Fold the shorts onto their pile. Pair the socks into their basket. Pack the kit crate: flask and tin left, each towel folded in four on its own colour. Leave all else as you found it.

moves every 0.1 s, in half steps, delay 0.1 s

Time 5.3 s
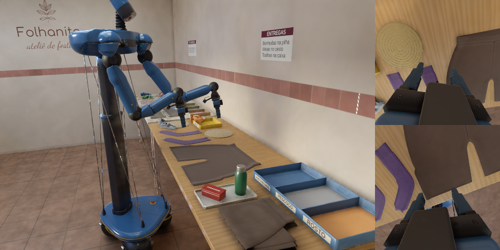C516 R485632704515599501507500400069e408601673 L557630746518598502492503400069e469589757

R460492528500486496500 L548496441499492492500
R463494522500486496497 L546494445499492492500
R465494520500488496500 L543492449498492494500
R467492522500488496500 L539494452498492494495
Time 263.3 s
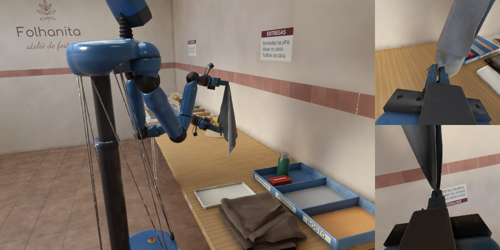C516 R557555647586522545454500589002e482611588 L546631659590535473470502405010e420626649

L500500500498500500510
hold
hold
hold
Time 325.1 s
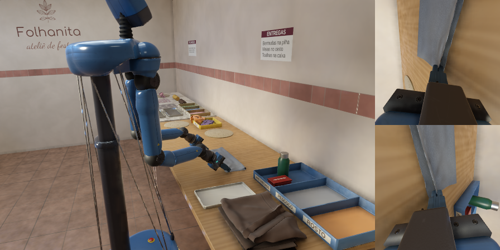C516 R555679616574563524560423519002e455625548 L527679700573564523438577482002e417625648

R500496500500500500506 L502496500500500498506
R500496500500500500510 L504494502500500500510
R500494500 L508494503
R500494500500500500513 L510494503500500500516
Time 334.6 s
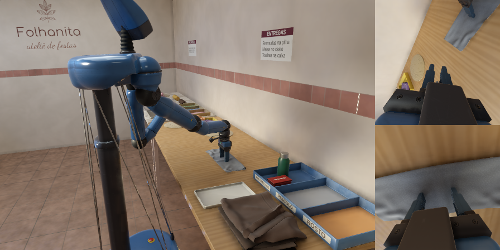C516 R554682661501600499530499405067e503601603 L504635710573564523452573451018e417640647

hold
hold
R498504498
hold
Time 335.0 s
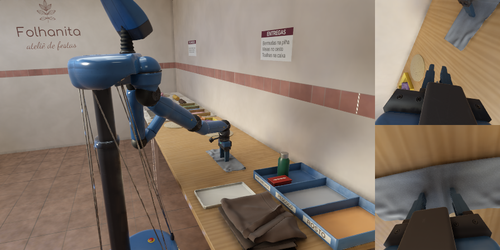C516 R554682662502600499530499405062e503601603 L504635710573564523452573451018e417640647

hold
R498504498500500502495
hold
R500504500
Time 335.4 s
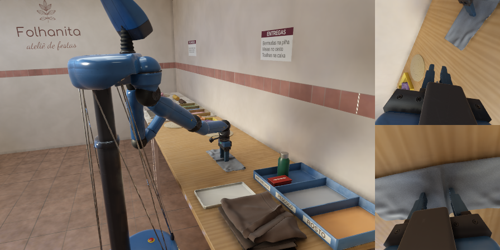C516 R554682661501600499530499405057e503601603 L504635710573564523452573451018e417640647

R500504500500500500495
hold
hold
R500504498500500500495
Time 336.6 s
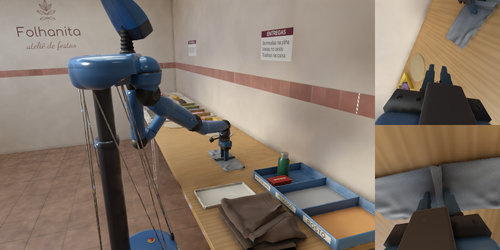C516 R554682662501600499530499405038e503600603 L504635710573564523452573451018e417640647

hold
hold
hold
R498504500500500500496
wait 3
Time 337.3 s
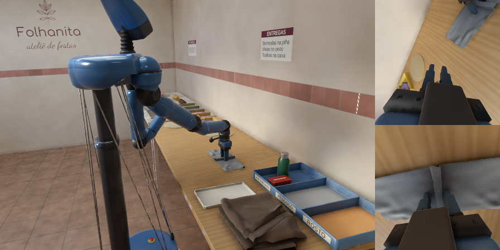C516 R554682662502600500530499405038e503601603 L504635710573564523452573451018e417640647

hold
hold
R498504498500500502494
hold
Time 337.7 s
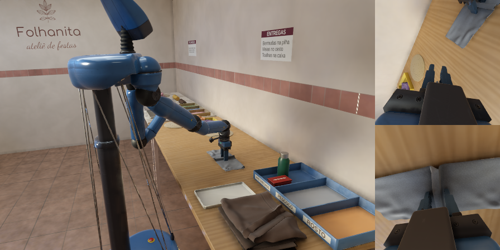C516 R554682662502600500530499405034e503601603 L504635710573564523452573451018e417640647

hold
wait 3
R500504500500500500496
hold
hold
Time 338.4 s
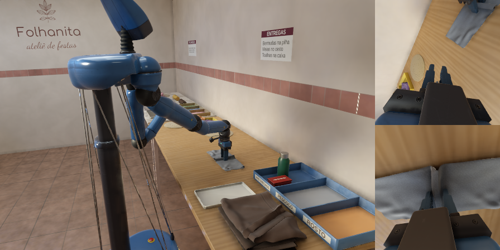C516 R554682662501600500530499405029e503600603 L504635710573564523452573451018e417640647

hold
hold
hold
R498504498500500500495
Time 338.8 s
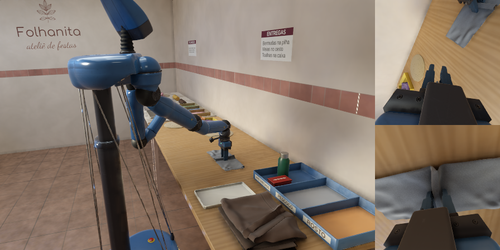C516 R554682662501600500530499405025e503600603 L504635710573564523452573451018e417640647

hold
hold
hold
R498504498500500500495
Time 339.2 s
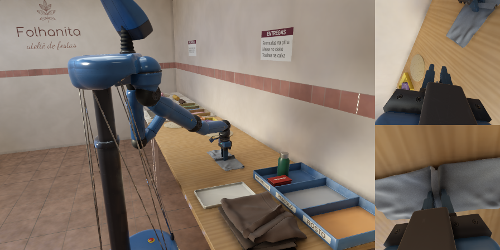C516 R554682661501600500530499405021e503601603 L504635710573564523452573451018e417640647

hold
hold
hold
R498504500500500502495
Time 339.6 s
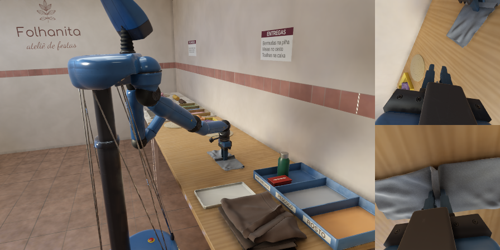C516 R554682661502600500530499405016e503601603 L504635710573564523452573451018e417640647

hold
R500504498
hold
R500504500500500500495
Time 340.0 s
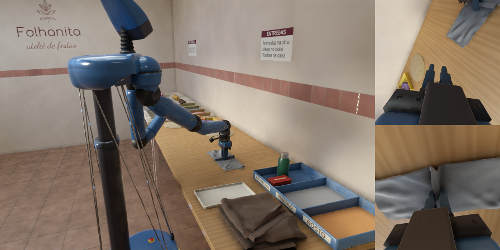C516 R554682661501600500530499405014e503601603 L504635710573564523452573451018e417640647

hold
R500504500500500500490
R498502500
R498502500498500500494
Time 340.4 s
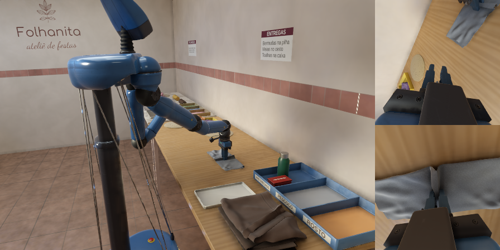C516 R554682661501600500530500405011e503601603 L504635710573564523452573451018e417640647

R500502500498500500495
R498502500500500500495
R498502498500500500495
hold
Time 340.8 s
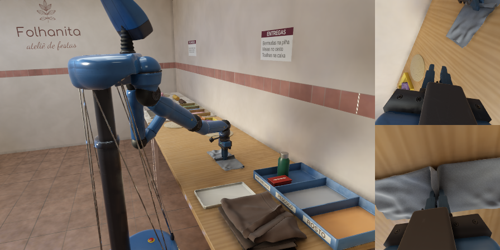C516 R554682662501600499530499405010e503601603 L504635710573564523452573451018e417640647

hold
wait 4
R500496498
R500490498
R500482500
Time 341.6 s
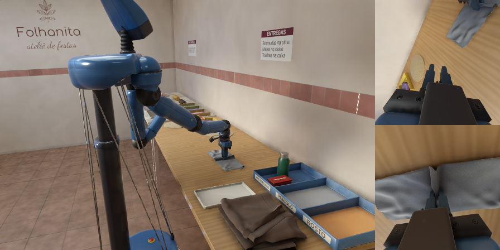C516 R554682661501600499530499405010e503601603 L504635710573564523452573451018e417640647

R500476500
R498474498
R498470498
R500468498
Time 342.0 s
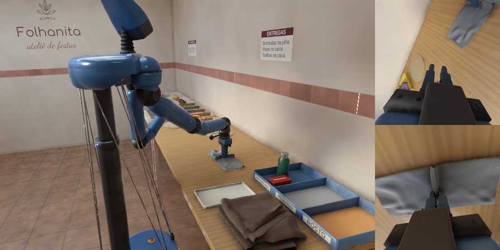C516 R554677661501600499530499405010e502604602 L504635710573564523452573451018e417640647

R498468500
R498468500
R500468502
R502466500
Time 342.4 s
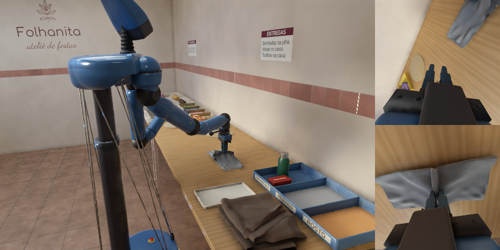C516 R554670661501600499530499405010e501605601 L504635710573564523452573451018e417640647

R502464500502500500500
R500464498504500502500
R500460498504500502500
R502456500504500500500
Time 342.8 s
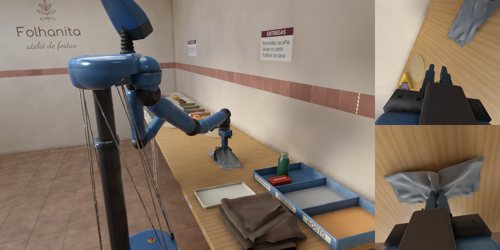C516 R554662661501600501530500405010e501606600 L504635710573564523452573451018e417640647

R502454500504500500500
R500454500506500500500
R500456502508500501500
R500460500508500503500
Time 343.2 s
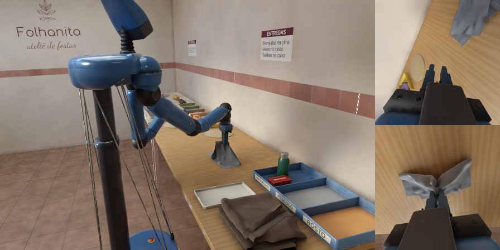C516 R554652661501600504530504405010e501606599 L504635710573564523452573451018e417640647

R498462498508500503500
R498464500508500501500
R498468500508498501500
R498472498508494499500
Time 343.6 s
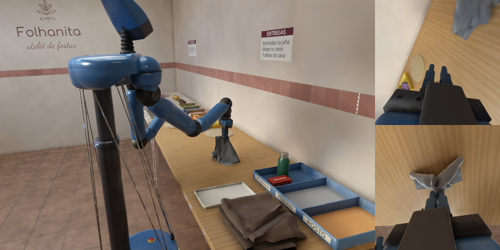C516 R554644661500599511530510405010e502607598 L504635710573564523452573451018e417640647

R498476496506488494500
R501478492507482490500
R501478490507476488500
R499480488507474488500
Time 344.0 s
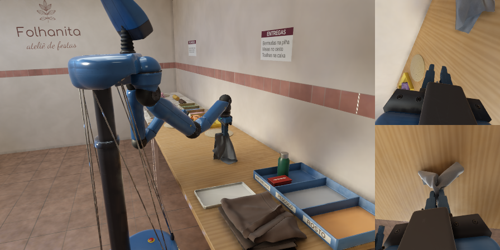C516 R554638660503599516539514409010e501609596 L504635710573564523452573451018e417640647

R497482488507474488500
R497484488507474488500
R497488490507474488500
R499490492507478490500
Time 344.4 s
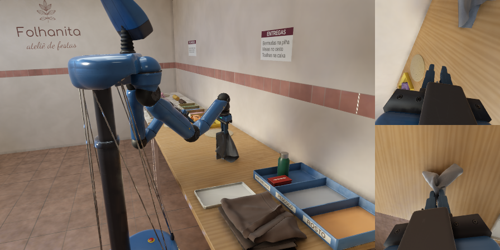C516 R553634658508597523557514419010e499613593 L504635710573564523452573451018e417640647

R500494494506484492500
hold
R500500498500498498500
hold
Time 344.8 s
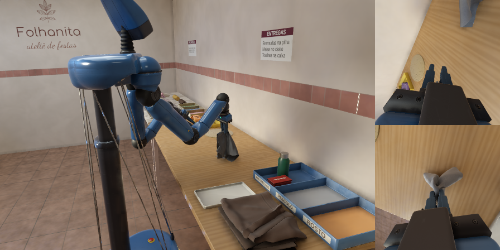C516 R553632657510595528568514428010e498615591 L504635710573564523452573451018e417640647

hold
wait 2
R500496500 L500498500
R500488500e502490500 L500490500e500492500
R500476500e502476500 L500476500e500476500
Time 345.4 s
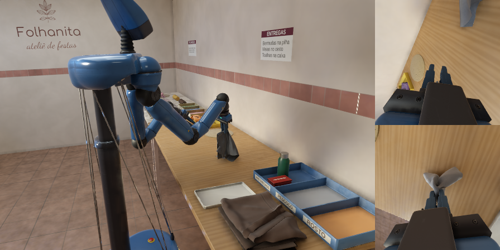C516 R553632656511596528568513428010e498615591 L504635710573564523452573451018e417640647

R500464500e500464500 L498462500e498464498
R498454498e502458500 L498454500e502458502
R498448498e504454502 L498448498e504458504
R500450500e504456502 L500450498e504460504
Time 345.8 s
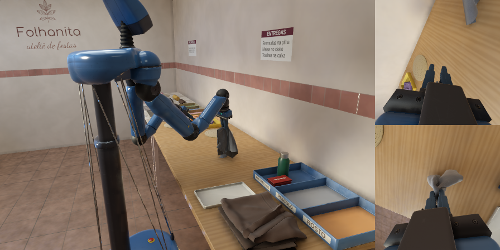C516 R553625656511596528568513428010e498608591 L504627710573564523452573451018e418633647

R500456500e502458500 L500458500e502460502
R500460500e500460500 L500460502e500460500
R500460500e500460500 L500460500e498460498
R500460500e500460500 L500460500e498460498
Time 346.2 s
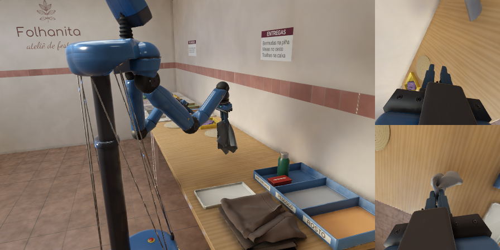C516 R553614656511596528568513428010e499599591 L504617710573564523452573451018e418624648

R500458500e502458500 L500460500e500460500
R500460500e500460500 L500462500e498460498
R500462500e500460500 L500460500e498460498
R500460500e500460500 L500458500e500458500
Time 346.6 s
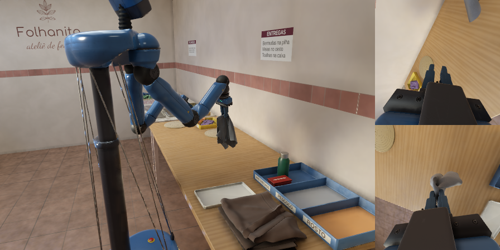C516 R553605656511596528568513428010e499589591 L504608710573564523452573451018e418615648

R498462500e500460498 L500462500e498458498
R498472500e498464496 L500472498e493460492
R500486498 L498486498e494476494
R500496498
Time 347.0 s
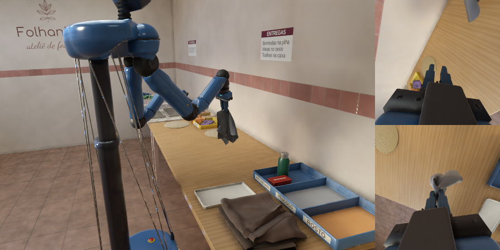C516 R553598657511596528568513428010e498581591 L504600710573564523452573451018e418606647

hold
hold
hold
hold
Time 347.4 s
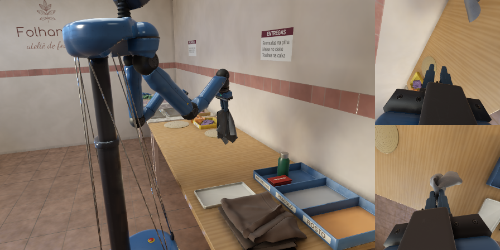C516 R553598656511596528568513428010e498580591 L504600710573564523452573451018e417605647

hold
hold
R498498498502504502500 L502504494494500498505
R500498496502510504500 L505510486488502497503
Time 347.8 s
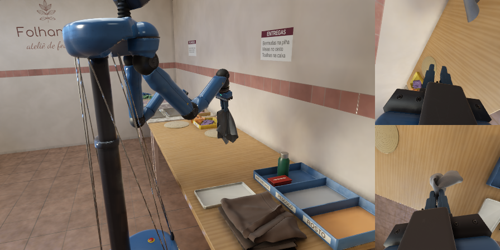C516 R553597656511595528567513427010e498580590 L504600710573564523452573450018e417605647

R502498496504516504500 L507516482484502497500
R502496496504518506500 L507518480482502495504
R500496494504520506500 L509520477480504495500
R500496494504524506500 L510524473476504494500
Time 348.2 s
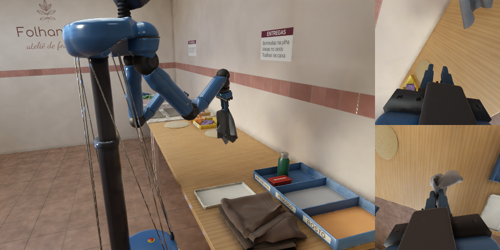C516 R554597656510595529559517421010e498581590 L505603706575564515453568443023e417605646

R500498494505526508500 L510530469472504494503
R502496494505528508500 L510532467472506492503
R503496492505530508500 L510534465472506492500
R503498492505530508500 L508536462470504492500
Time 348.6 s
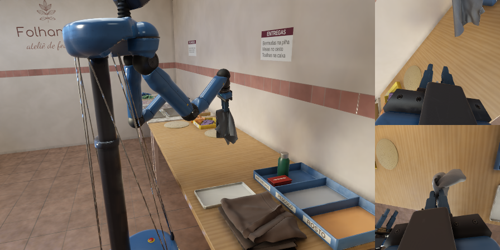C516 R554597654511595530541523412010e498581589 L508610700579562500454558433025e415605645

R503498492505532510500 L510534463468504492500
R503496490505532510500 L510534465468506492503
R503496490505532508500 L512532465468506492500
R501498492505532508500 L512532463468506492500
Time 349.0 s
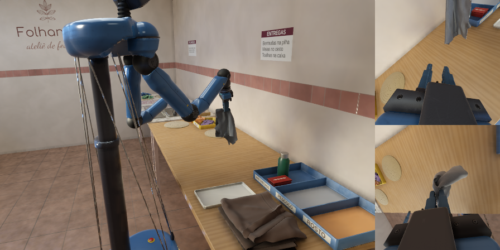C516 R555596652511594531517529406010e498582587 L510618691582555483455544422028e414605643

R503496492505532510500 L510534463468506492500
R503494492505530508500 L510534465468506492503
R501494492505528508500 L512532467470506492500
R501498492505528508500 L512530469472504494500
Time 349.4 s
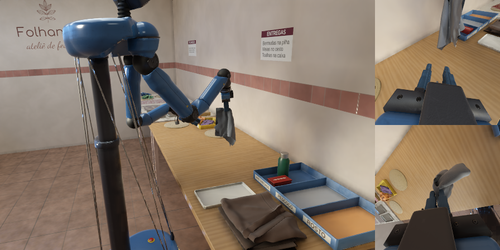C516 R556595650512594532491533406010e498583586 L513625683584543467453527416031e413605642

R502498494505528508500 L510530469474504494500
R502498494506526506500 L510528471476504494503
R502498494504522506500 L508524474478504495500
R502498494504518506500 L507522478480504495500
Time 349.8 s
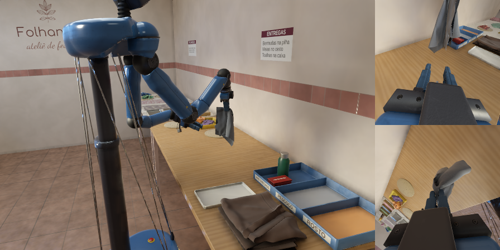C516 R556595649514593533470536412010e497584585 L516632676585532457451511413034e414605643

R502498494504516504500 L505518482484504495500
R502500496502512504500 L505512484488502497500
R500498498502506502500 L503506490492500499500
R500498498500502500500 L500502498498500500504
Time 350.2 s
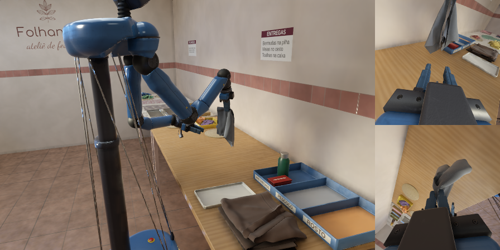C516 R557595648514593533458536417010e497585584 L517636672584523451450502414034e415605645

hold
R498498502
hold
L498498500500500500504
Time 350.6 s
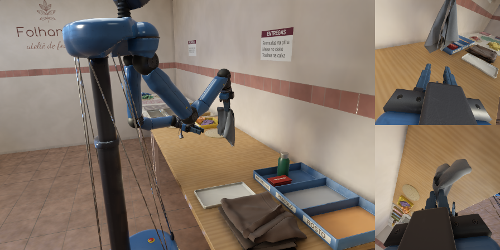C516 R557595648514593533457536417010e497585584 L517636672584522451450501414034e415605645

L498498500500500500497
L500500500
hold
hold
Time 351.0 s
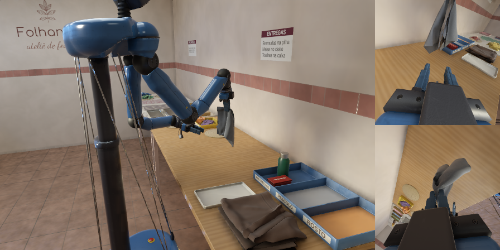C516 R557595648514593533457536417010e497585584 L517636672584522451450501414038e415605645

hold
hold
hold
hold
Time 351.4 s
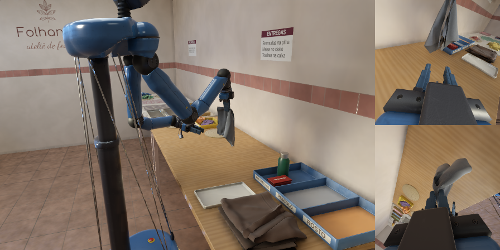C516 R557595648514593533457536417010e497585584 L517636672584522451450501414035e415605645

hold
hold
hold
hold
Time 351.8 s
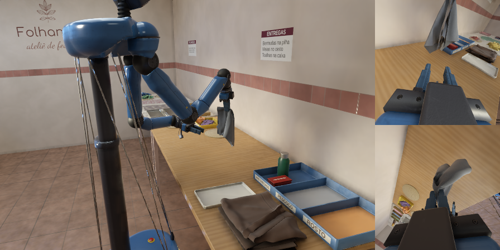C516 R557595648514593533457536417010e497585584 L517636672584522451450501414035e415605645

hold
hold
hold
hold
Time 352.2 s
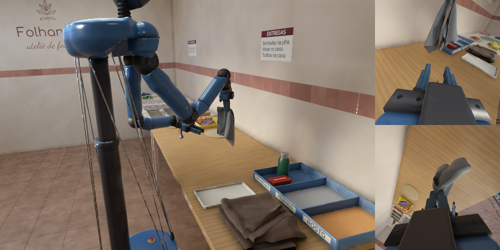C516 R557595648514593533457536417010e497585584 L517636672584522451450501414035e415605645

hold
hold
hold
hold
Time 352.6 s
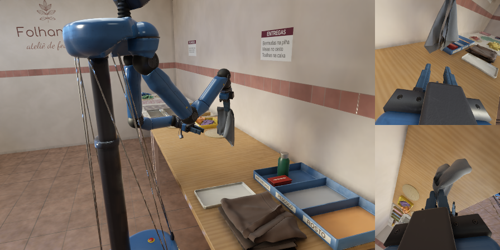C516 R557595648514593533457536417010e497585584 L517636672584522451450501414035e415605645

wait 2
L504498496498500498503
L511496491
L517496491498500496500
L521496491496500496496
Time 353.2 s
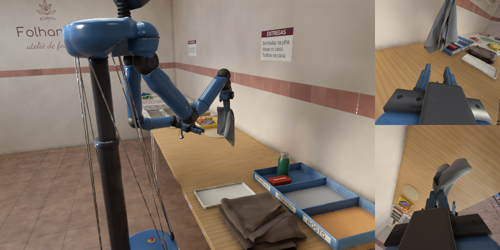C516 R557595648514593533457536417010e497585584 L518636671585521451450501414035e415605645

L521496489496500496500
L523494487496500494492
L525492488497500492500
L527494488497500492490
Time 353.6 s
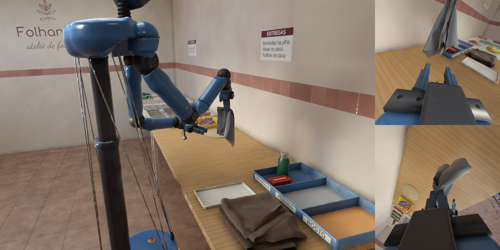C516 R557595648514593533457536417010e497585584 L523635669585516450450501414038e417605647

L527496486496500494500
L529496488496500494500
L531494490496500494500
L531494490496500494500
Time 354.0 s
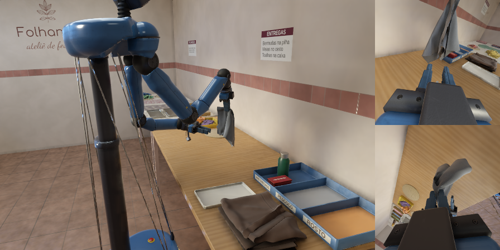C516 R557595648514593533457536417010e497585584 L530634666586510450449501414028e419605649

L525494490496500494500
L521496491496500496496
L515498491498500496500
L510496493498500496500
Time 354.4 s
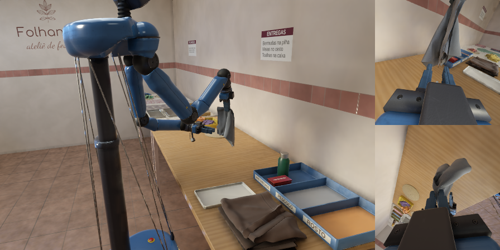C516 R557595648514593533457536417010e497585584 L536633664586505449449501414028e423605652

L506498494
hold
hold
hold
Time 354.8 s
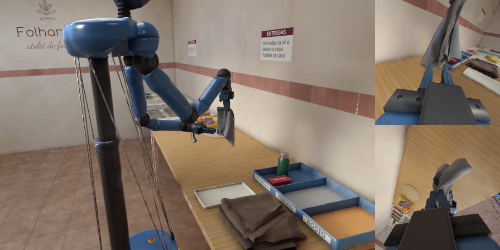C516 R557595648514593533457536417010e497585584 L537633663586503449449501414024e424605652

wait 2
L502500498
L506502496
L508502497
L510502495
L510502495
